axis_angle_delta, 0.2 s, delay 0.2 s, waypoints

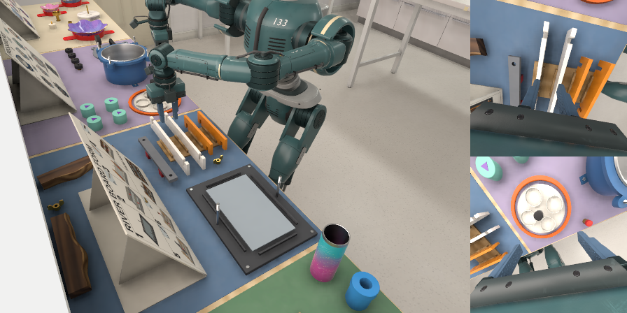R 317 -329 171, 0 0 -100, -44 -90 0, 110. L 479 -75 107, 0 0 -100, -97 26 0, 34. Base. Camera 1008 713 733, -56 -51 -65, -70 71 5

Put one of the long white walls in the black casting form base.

right position: 0.0 0.0 0.0; rotation: -0.54 -0.84 0.02 0.1
left position: 0.0 0.0 0.0
base: 2.2 -3.4 2.4
